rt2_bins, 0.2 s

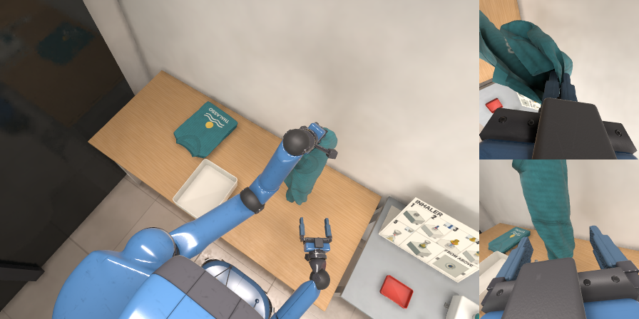R 535 -134 1211, 83 55 -7, 55 -84 -1, 94. L 703 20 1532, 70 -16 -70, 68 -15 72, 7. Base. Camera 149 -31 2388, 34 24 -91, 57 -82 0

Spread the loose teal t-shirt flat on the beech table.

0 130 143 126 128 128 104 0 128 128 128 128 128 128 240 128 128 128
